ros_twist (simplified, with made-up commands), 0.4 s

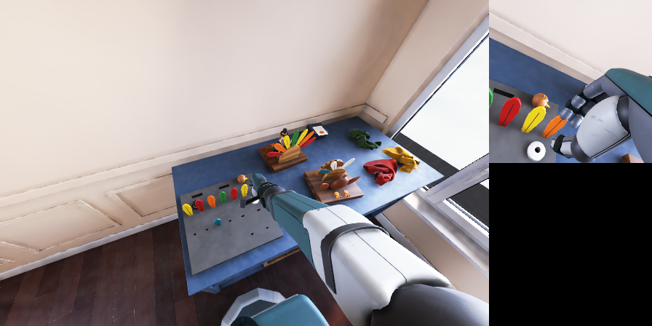R 119 560 256, -11 16 -98, 31 94 12, 22, tips 15 28 124, 22 65 125, 4 65 125. Base. Head 70 50. Camera -34 246 855, 22 60 -77, 94 -34 0

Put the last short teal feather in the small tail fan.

twist: {linear: {x: 0.000, y: 0.000, z: 0.000}, angular: {x: 0.00, y: 0.00, z: 0.00}}
gripper: {position: 0.022}
thumb: {thumb_x: 0.000, thumb_y: 0.000, thumb_z: 0.000}
index: {index_x: 0.000, index_y: 0.000, index_z: 0.000}
middle: {middle_x: 0.000, middle_y: 0.000, middle_z: 0.000}
cmd_vel: {linear: {x: -0.272, y: 0.001}, angular: {z: -0.026}}
head: {pan: 0.00, tilt: 0.00}
